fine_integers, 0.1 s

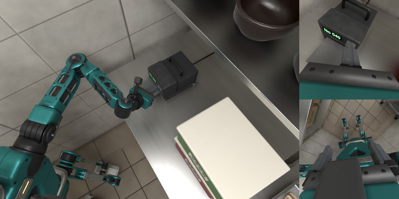R 283 22 381, 0 0 -100, 0 -100 0, 94. L 388 539 124, 32 76 -56, 92 -39 0, 0. Camera 524 175 860, -17 38 -91, 96 25 -8
28295,2198,38053,-31408,0,3,9400,38787,53853,12428,-19940,-13263,-10623,0

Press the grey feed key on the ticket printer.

28287,2210,38062,-31411,-6,1,9400,38361,53576,10022,-19782,-13149,-10803,0
